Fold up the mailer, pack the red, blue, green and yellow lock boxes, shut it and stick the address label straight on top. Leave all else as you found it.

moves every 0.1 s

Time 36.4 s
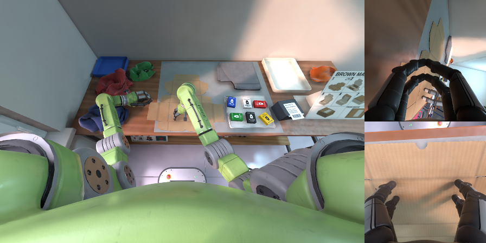C564 R503680346499600500400499503120t519432646i518568647m482568647r482432647e536626277 L444669377576547544541412523000t518505645i518496646m482496646r482504646e432623282 E500564

R499500487
R498499487
R498499487
R498500487500499500500
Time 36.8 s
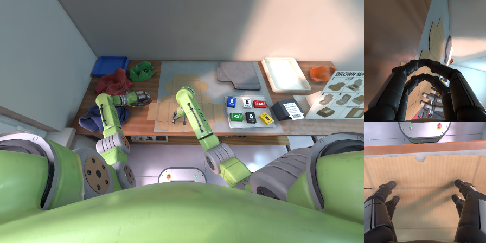C564 R502680341499600500400499502120t519432646i518568647m482568647r482432647e537627273 L444669377576547544541412523000t518505645i518496646m482496647r482504646e432623283 E500564

R498499488
R499500488
R499500492
hold
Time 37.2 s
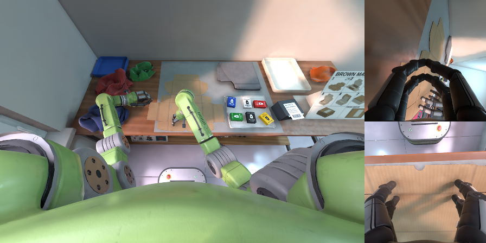C564 R502680338499600501400499502120t519432646i518568647m482568647r482432647e538627270 L444669377576547544541412523000t518505645i518496646m482496647r482504646e432623283 E500564

hold
hold
hold
R501501499
